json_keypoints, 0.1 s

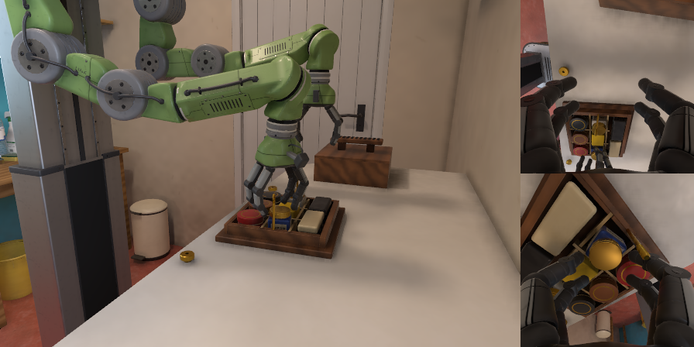R 525 -56 72, -9 7 -99, -63 -78 1, 57, tips 18 -37 147, 18 36 146, -18 34 147, -18 -35 147. L 537 250 163, 0 0 -100, 100 10 0, 79, tips 19 48 146, 18 -48 147, -18 -48 147, -18 48 146. Base. Camera 763 -740 333, -36 90 -26, 93 37 0
{"right": {"points": [535.8, -63.6, 190.8, 549.0, -25.8, 71.3, 500.7, -85.5, 71.8], "thumb": [18.2, -37.2, 146.6], "index": [18.4, 35.6, 146.5], "middle": [-18.4, 34.3, 146.6], "ring": [-18.4, -34.5, 146.6]}, "left": {"points": [537.4, 249.2, 283.1, 586.6, 254.6, 163.0, 487.8, 244.8, 163.1], "thumb": [18.8, 47.8, 146.5], "index": [18.4, -47.5, 146.6], "middle": [-18.4, -47.7, 146.7], "ring": [-18.4, 47.7, 146.5]}, "base": [0.0, 0.0, 0.000]}

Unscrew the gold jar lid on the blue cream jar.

{"right": {"points": [535.8, -63.7, 190.8, 548.1, -26.8, 71.3, 501.4, -84.5, 71.8], "thumb": [18.2, -35.6, 146.6], "index": [18.4, 35.3, 146.3], "middle": [-18.4, 34.3, 146.5], "ring": [-18.4, -34.7, 146.5]}, "left": {"points": [537.6, 249.2, 283.0, 586.9, 254.6, 162.9, 487.9, 244.8, 163.1], "thumb": [18.8, 47.7, 146.5], "index": [18.4, -47.2, 146.6], "middle": [-18.4, -47.4, 146.6]}, "base": [-0.1, 0.0, 0.000]}
